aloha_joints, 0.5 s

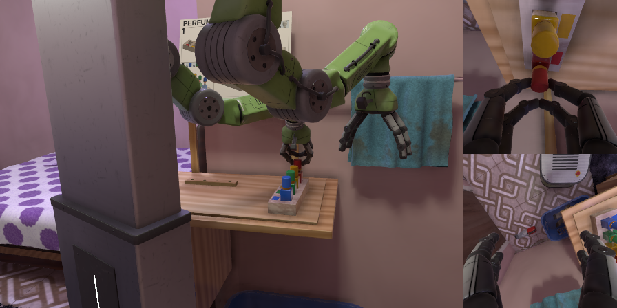R joints 6 -25 75 65 120 148 23, 459 -236 238, 2 0 -100, -1 100 0, 126, tips 18 -74 147, 18 74 147, -18 74 147, -18 -74 147. L joints -18 19 12 64 134 89 109, 648 99 121, 43 21 -88, -42 91 1, 19, tips 18 17 145, 18 -18 146, -18 -6 141, -18 4 141. Torso joints 826. Base. Camera -461 -593 472, 72 65 -24, 66 -75 -4
[-0.317, 0.332, 0.217, 1.121, 2.332, 1.555, 1.895, 0.15, 0.018, 0.017, 0.145, 0.018, -0.018, 0.146, -0.018, -0.006, 0.141, -0.018, 0.004, 0.141, 0.101, -0.438, 1.301, 1.132, 2.087, 2.591, 0.401, 1.00, 0.018, -0.074, 0.147, 0.018, 0.074, 0.147, -0.018, 0.074, 0.147, -0.018, -0.074, 0.147, 0.826, 0.000, 0.000, 0.000]

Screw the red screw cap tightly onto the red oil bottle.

[-0.317, 0.334, 0.215, 1.118, 2.333, 1.553, 1.896, 0.16, 0.018, 0.018, 0.145, 0.018, -0.019, 0.146, -0.018, -0.007, 0.141, -0.018, 0.005, 0.141, 0.101, -0.437, 1.300, 1.131, 2.087, 2.591, 0.401, 1.00, 0.018, -0.074, 0.147, 0.018, 0.074, 0.147, -0.018, 0.074, 0.147, -0.018, -0.074, 0.147, 0.826, 0.000, 0.000, 0.000]
